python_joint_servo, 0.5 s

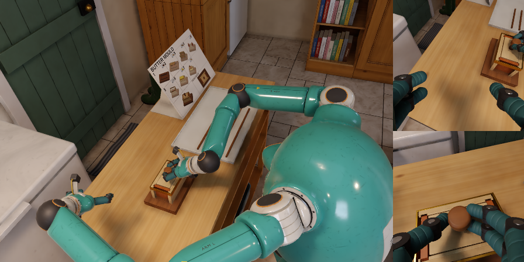R joints 99 14 -84 98 -146 93 19, 498 126 940, 77 4 -63, 1 -100 -6, 19, tips 0 -18 144, 12 18 146, -12 17 146. L joints 69 86 -48 73 131 -70 29, 568 390 1058, 36 -61 -70, -87 -50 0, 81, tips 0 49 145, 12 -49 147, -12 -49 147. Torso joints 463. Base. Camera -61 648 1855, 44 -57 -69, -83 -56 -7
right.servo_j([1.729, 0.248, -1.459, 1.711, -2.553, 1.619, 0.330])
right.gripper.move(0.019)
right.move_thumb(0.000, -0.018, 0.144)
right.move_index(0.012, 0.018, 0.146)
right.move_middle(-0.012, 0.017, 0.146)
left.servo_j([1.208, 1.509, -0.835, 1.278, 2.290, -1.227, 0.514])
left.gripper.move(0.081)
left.move_thumb(0.000, 0.049, 0.145)
left.move_index(0.012, -0.049, 0.147)
left.move_middle(-0.012, -0.049, 0.147)
torso.move(0.463)
base.move(0.000, 0.000, 0.000)

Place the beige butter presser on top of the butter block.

right.servo_j([1.731, 0.252, -1.462, 1.720, -2.561, 1.623, 0.337])
right.gripper.move(0.029)
right.move_thumb(0.000, -0.024, 0.145)
right.move_index(0.012, 0.023, 0.146)
right.move_middle(-0.012, 0.023, 0.146)
left.servo_j([1.208, 1.510, -0.834, 1.279, 2.290, -1.227, 0.514])
left.move_middle(-0.012, -0.048, 0.147)
